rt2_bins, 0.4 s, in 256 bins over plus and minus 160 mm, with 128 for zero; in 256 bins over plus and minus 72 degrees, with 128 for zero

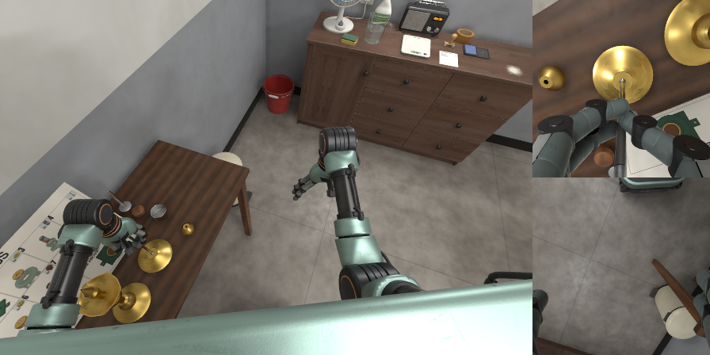R 482 -208 1017, 0 0 -100, 0 100 0, 126, tips 0 -75 146, 12 74 147, -12 74 147. L 397 363 954, 5 2 -100, -57 82 -2, 0, tips 0 6 145, 12 -2 144, -12 -8 146. Base. Camera 122 -7 1693, 53 -5 -84, -10 -100 0

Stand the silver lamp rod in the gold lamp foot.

0 128 128 128 128 128 128 0 128 128 128 128 128 128 128 128 128 127 133 128 128 127 42 254 128 126 127 128 128 128 128 126 129 128 128 128
